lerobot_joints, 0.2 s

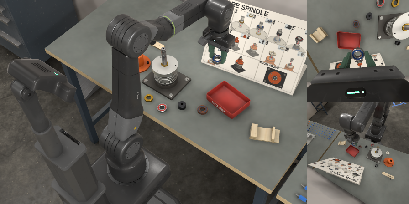R joints 3 22 76 0 81 -3, 523 -90 230, 0 0 -100, 0 100 0, 41. Torso joints 421. Base. Camera -405 -671 1349, 43 45 -78, 64 -77 -9
{"j1.pos": 3.0, "j2.pos": 22.3, "j3.pos": 76.4, "j4.pos": -0.1, "j5.pos": 81.1, "j6.pos": -2.7, "grip.pos": 37, "t1.pos": 421.0, "forward.pos": 0.0, "left.pos": 0.0, "turn_left.pos": 0.0}

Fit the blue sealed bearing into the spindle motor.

{"j1.pos": -4.6, "j2.pos": 18.8, "j3.pos": 78.3, "j4.pos": 0.2, "j5.pos": 82.9, "j6.pos": 4.8, "grip.pos": 28, "t1.pos": 421.0, "forward.pos": 0.0, "left.pos": 0.0, "turn_left.pos": 0.0}
